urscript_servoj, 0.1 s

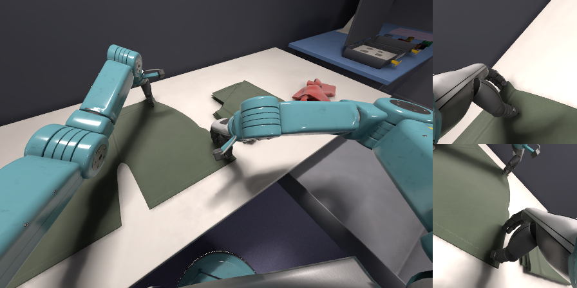R joints 91 35 -81 129 -134 86 -109, 484 -65 828, 0 -1 -100, 94 34 -1, 57, tips 15 11 124, 21 82 125, 4 83 125. L joints 85 3 -26 41 7 -74 32, 782 198 828, 0 0 -100, -96 -29 0, 56, tips 15 -11 125, 21 -83 125, 4 -83 125. Torso joints 157. Base. Head -8 52. Camera 212 -10 1201, 61 -8 -79, -14 -99 0
servoj([1.5887, 0.6124, -1.4099, 2.2490, -2.3414, 1.5076, -1.9032]) # right
rq_move(104) # right
set_thumb([0.015, 0.011, 0.124]) # right
set_index([0.021, 0.082, 0.125]) # right
set_middle([0.004, 0.083, 0.125]) # right
servoj([1.4844, 0.0513, -0.4586, 0.7210, 0.1294, -1.2992, 0.5561]) # left
rq_move(105) # left
set_thumb([0.015, -0.011, 0.125]) # left
set_index([0.021, -0.083, 0.125]) # left
set_middle([0.004, -0.083, 0.125]) # left
set_torso([0.157])
set_base([0.000, 0.000, 0.0000])
set_head([-0.1380, 0.9085])

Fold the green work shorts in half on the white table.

servoj([1.5691, 0.6193, -1.4213, 2.2485, -2.3689, 1.4874, -1.8994]) # right
rq_move(103) # right
set_index([0.021, 0.083, 0.125]) # right
servoj([1.4754, 0.0505, -0.4596, 0.7077, 0.1258, -1.2748, 0.5593]) # left
rq_move(104) # left
